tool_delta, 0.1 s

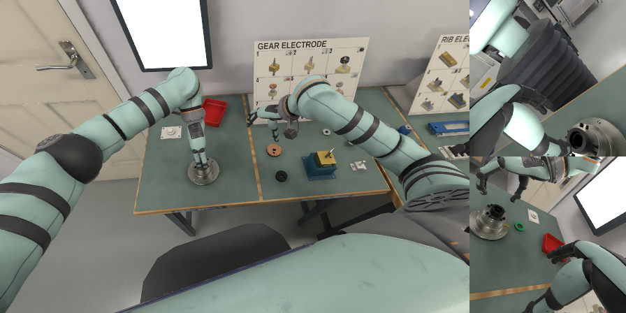R 92 463 375, 0 100 0, -79 0 62, 81, tips 13 -10 103, 20 89 104, 6 89 105. L -99 496 301, 1 100 -4, -33 4 94, 54, tips 13 -6 105, 20 -72 105, 5 -72 105. Base. Head -17 56. Camera 1445, 1 85 52, 100 -1 0

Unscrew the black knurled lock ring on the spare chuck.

R499500508500500500500t500500500 L500500509500500500501t500500500i500500500m500500500 B500500500 E501500
